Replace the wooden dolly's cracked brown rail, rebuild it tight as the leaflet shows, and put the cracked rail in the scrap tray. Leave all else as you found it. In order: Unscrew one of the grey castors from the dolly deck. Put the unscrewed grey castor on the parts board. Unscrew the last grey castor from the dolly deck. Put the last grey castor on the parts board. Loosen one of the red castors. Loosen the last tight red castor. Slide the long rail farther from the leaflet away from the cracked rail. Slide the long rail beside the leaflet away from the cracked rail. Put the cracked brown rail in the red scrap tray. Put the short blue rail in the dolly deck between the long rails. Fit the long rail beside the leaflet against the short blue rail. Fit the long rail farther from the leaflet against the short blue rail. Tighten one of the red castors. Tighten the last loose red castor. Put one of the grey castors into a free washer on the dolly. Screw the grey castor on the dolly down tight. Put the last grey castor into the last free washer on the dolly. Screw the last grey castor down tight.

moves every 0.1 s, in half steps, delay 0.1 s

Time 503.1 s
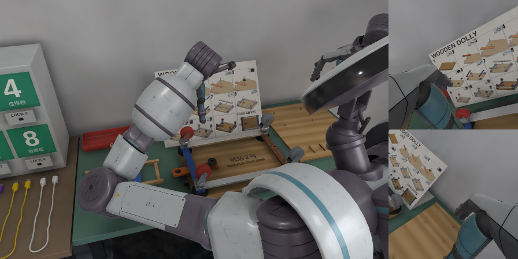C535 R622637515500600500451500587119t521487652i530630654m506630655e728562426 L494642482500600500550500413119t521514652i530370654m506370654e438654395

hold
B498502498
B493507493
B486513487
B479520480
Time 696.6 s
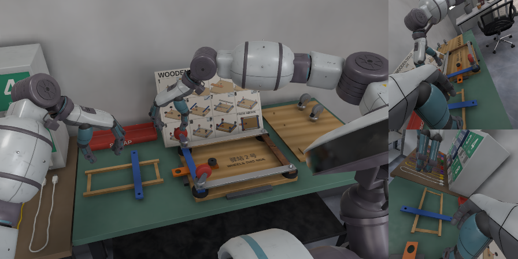C535 R476651470500600500402500518056t521519653i529596654m506595654e614598446 L431642424500600500418500443050t521477653i530407655m506407654e401643317

R530498451500538500500
R528498450500538500500
R528500452498540499500e517442480
R527498454498540499500
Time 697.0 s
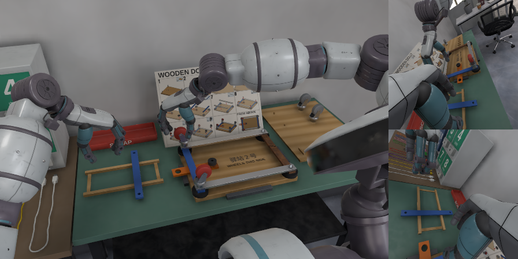C535 R482651460500600500410499544055t522520653i529596654m506595654e621586443 L431642424500600500418500443050t521477653i530407655m506407654e401642316

R529498455500538500500
R531500455501538498500
R531500455499538497500e498484493
R528500452499540497500e494496498
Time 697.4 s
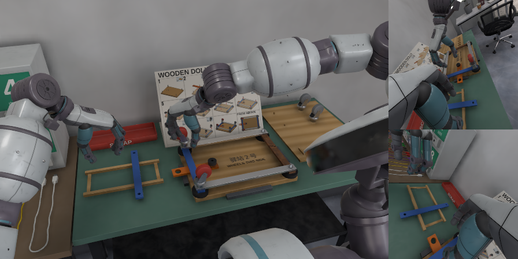C535 R489651449499600500428499570055t522520653i529596654m506595654e623576439 L431642424500600500418500443050t521477653i530407655m506407654e401642317

R527502454501540498500
R528502452501538498500
R529502453501538498500e482498498
R529504453499538497500e480510504
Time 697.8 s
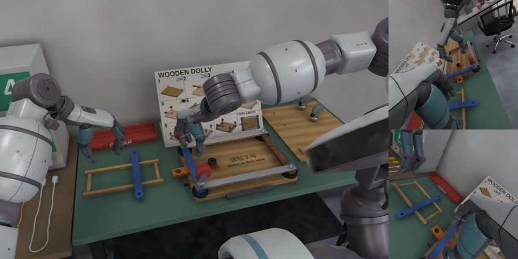C535 R495651440499600500450499587055t522520653i529596654m506595654e621574438 L431642424500600500417500443050t521477653i530407655m506407654e401642317

R528512458499536497500
R521522465499532497500
R515526473501522498500
R507518485
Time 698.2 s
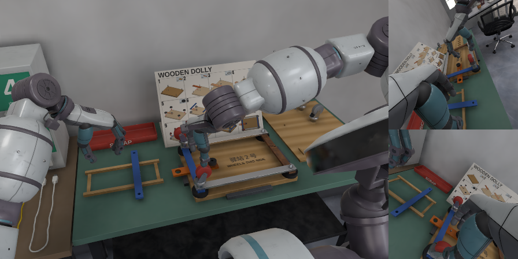C535 R500654432499600500473499596055t522520653i529596654m506595654e616575439 L431642424500600500417500443050t521477653i530407655m506407654e401643317

hold
R500500500499500497500
hold
hold
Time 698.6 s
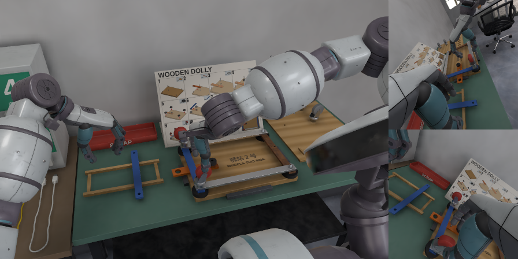C535 R501655431500600501475499597055t522520653i529595654m506595654e615575439 L431642424500600500418500443050t521477653i530407655m506407654e401643317

R498512499t500503500i500497500m500497500
R497524501t500502500i500499500m499500500
R499534502t500511499i500494500m500497500
R502534501t500502500i500498500
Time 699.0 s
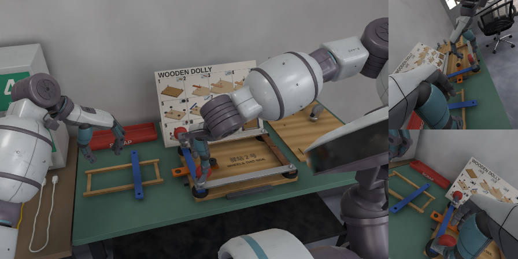C535 R500657431500600500475500597051t522522653i529594654m506594654e615576439 L431642424500600500418500443050t521477653i530407655m506407654e401643317

R503532499t500504500i500497500e494512505
R500528500t501511498i500492499m500495499
R500528500t500499500i501500500m500499500
R500530500i500502500
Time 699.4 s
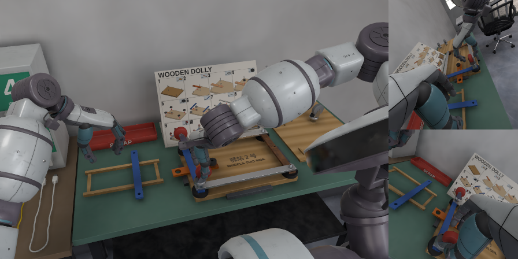C535 R500664431500600500475500597041t522528653i529589654m506591654e613579440 L431642424500600500418500443050t521477653i530407655m506407654e401642317

R500520500t499492501m500502501
hold
hold
hold
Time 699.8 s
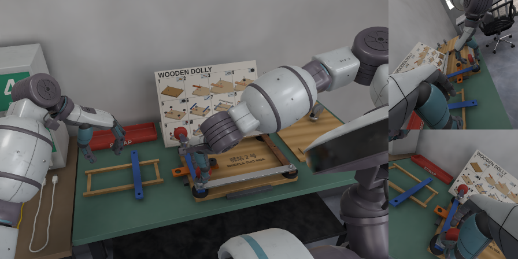C535 R500668431500600500475500597046t521525653i529591654m506591655e613581441 L431642424500600500418500443050t521477653i530407655m506407654e401642317

hold
Rt500502500i500499500m500498500
Rt500505500i500496500m500495500
Rm500495500
Rt500504500i500496500m500495500
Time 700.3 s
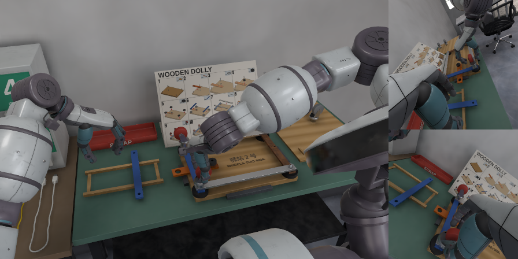C535 R500668431500600500475500597043t521526653i529590654m506589655e613581441 L431642424500600500418500443050t521477653i530407655m506407654e401642317

Rt500503500i500496500m500495500
Rt500503500m500495500
Rt500503500i500496500m500495500
Rt500503500i500496500m500495500
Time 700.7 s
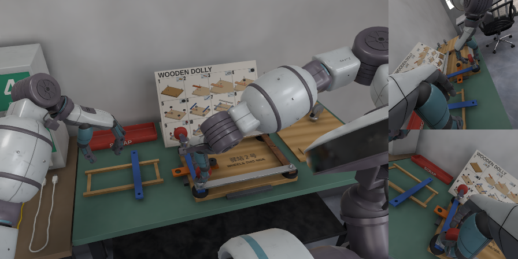C535 R500668431500600500475500597033t521531653i529585654m506583655e613581441 L431642424500600500418500443050t521477653i530407655m506407654e401642317

Rt500503500m500495500
Rt500504500i500496500m500495500
Rt500499500i500496500m500500499
Rm500500499
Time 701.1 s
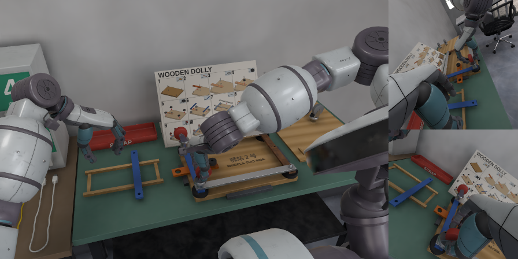C535 R500668431500600500475500597025t522533653i529580654m506578655e613581441 L431642424500600500418500443050t521477653i530407655m506407654e401642317

Ri500496500
Rt500506499i500498499m500497499
Rt501517496i500492497m500494498
R501500498500498500500t502527492i500486495m500491497
R500500500500484500500t503528491i500484494m500490496
